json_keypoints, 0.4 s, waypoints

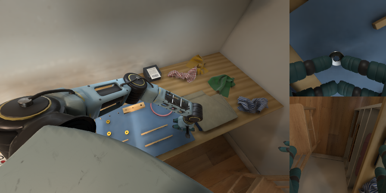R 378 -441 282, 0 0 -100, 50 87 1, 112, tips 19 -66 131, 19 66 131, -19 66 131, -19 -66 131. L 405 -68 29, 0 0 -100, -32 95 0, 9, tips 19 11 110, 19 -14 109, -19 -7 108, -19 6 108. Base. Head 29 57. Camera 114 30 709, 47 26 -84, 48 -88 0
{"right": {"points": [377.3, -441.4, 402.0, 345.0, -498.0, 281.6, 410.5, -383.7, 282.4], "thumb": [18.6, -65.9, 131.1], "index": [18.6, 65.7, 131.2], "middle": [-18.6, 65.7, 131.2], "ring": [-18.6, -65.7, 131.2]}, "left": {"points": [404.9, -67.9, 148.6, 400.3, -54.0, 28.6, 409.8, -81.6, 28.6], "thumb": [18.5, 11.2, 109.5], "index": [18.6, -14.2, 109.3], "middle": [-18.6, -6.7, 107.8], "ring": [-18.6, 6.2, 107.8]}, "base": [0.0, 0.0, 0.000], "head": [0.500, 1.000]}

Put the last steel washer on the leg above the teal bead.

{"right": {"points": [377.2, -441.2, 401.9, 345.1, -497.8, 281.6, 410.5, -383.5, 282.3]}, "left": {"points": [404.5, -67.3, 209.7, 401.2, -57.6, 89.7, 407.7, -76.6, 89.7], "thumb": [18.5, 8.6, 107.9], "index": [18.6, -9.1, 106.2], "middle": [-18.6, -4.5, 106.4], "ring": [-18.6, 4.1, 106.4]}, "base": [0.0, 0.1, 0.000], "head": [0.499, 0.998]}
